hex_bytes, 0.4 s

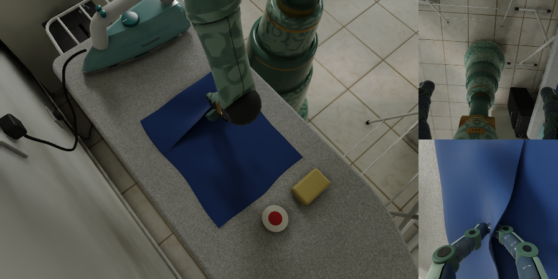R 13 620 314, -25 86 44, 62 49 -61, 0, tips 0 -5 98, 0 3 98. L 468 299 416, 0 100 0, -77 0 -63, 83, tips 0 50 96, 0 -49 97. Camera 1533, 1 94 35, 100 -1 0

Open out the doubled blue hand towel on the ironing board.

7EF96074F800800800FE3800800800800800800800800800800800800000800800800800800800
